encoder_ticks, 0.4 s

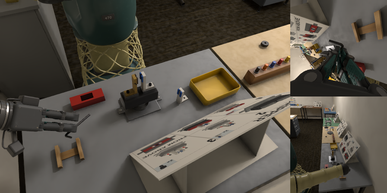R joints 134 46 39 95 -14 -60 45, 761 -205 116, -7 70 -71, -58 -61 -55, 5. Torso joints 464. Camera 1069 -88 601, -55 17 -81, 30 96 0
3573,2570,2488,3129,1889,1366,2560,5,464

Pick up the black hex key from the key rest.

3561,2586,2534,3142,1853,1365,2417,0,464
